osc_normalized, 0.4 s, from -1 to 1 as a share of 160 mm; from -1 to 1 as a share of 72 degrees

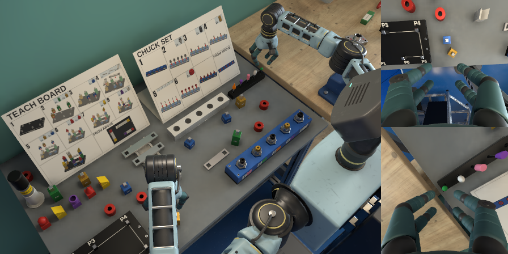R 603 -356 89, 0 0 -100, 54 84 0, 32, tips 18 -24 131, 19 24 131, -19 24 131, -19 -24 131. L 308 361 191, 0 0 -100, -6 -100 0, 44, tips 19 30 131, 19 -30 131, -19 -29 131, -19 30 131. Base. Camera -25 554 1119, 44 -37 -82, -64 -77 0

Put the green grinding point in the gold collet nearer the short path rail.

[0.003, 0.003, -0.152, 0.000, 0.000, 0.000, 0.63, 0.000, 0.041, 0.000, 0.000, -0.044, 0.000, 0.000, -0.041, 0.000, 0.000, 0.031, 0.001, 0.000, 0.000, 0.000, 0.000, 0.000, 0.000, 0.21, 0.000, 0.000, 0.000, 0.000, 0.000, 0.000, 0.000, 0.000, 0.000, 0.000, 0.000, 0.000, 0.000, 0.000, 0.000]
